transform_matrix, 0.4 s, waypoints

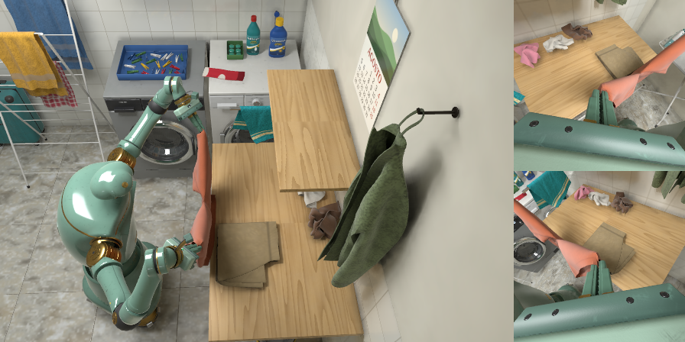R 509 -316 1229, 48 52 -71, 74 -67 0, 2. L 511 246 1230, 49 -50 -71, -71 -71 1, 3. Base. Camera 636 -916 2450, 7 60 -80, 100 -7 3
right matrix: 0.476 0.739 0.477 0.509 0.521 -0.674 0.524 -0.316 0.708 -0.001 -0.706 1.229; gripper: 0.002
left matrix: 0.506 -0.706 0.495 0.511 -0.497 -0.708 -0.502 0.246 0.705 0.009 -0.709 1.230; gripper: 0.003
base: 0.000 0.000 0.000

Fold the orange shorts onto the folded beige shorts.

right matrix: 0.491 0.748 0.447 0.527 0.554 -0.664 0.502 -0.314 0.672 0.001 -0.741 1.191; gripper: 0.001
left matrix: 0.516 -0.724 0.458 0.529 -0.539 -0.690 -0.483 0.250 0.666 0.002 -0.746 1.193; gripper: 0.001
